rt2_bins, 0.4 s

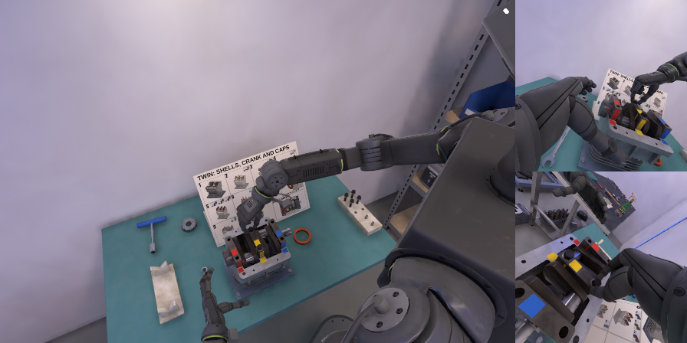R 494 35 223, 0 0 -100, 29 96 0, 7, tips 13 26 105, 13 54 105, 6 38 58, -8 34 52, -18 33 48. L 416 206 227, 13 -92 -36, -98 -7 -20, 81, tips 12 25 95, 18 -104 95, 3 -104 96, -10 -104 93, -24 -101 75. Base. Camera 137 363 976, 48 -50 -72, -75 -66 -4

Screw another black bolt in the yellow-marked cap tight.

0 128 128 128 128 128 128 249 118 132 127 138 124 127 128 128 128 128 128 128 128 128 128 128 128 128 128 128 128 0 128 128 128 128 128 128 128 128 128 128 128 128 128 128 128 128 128 128
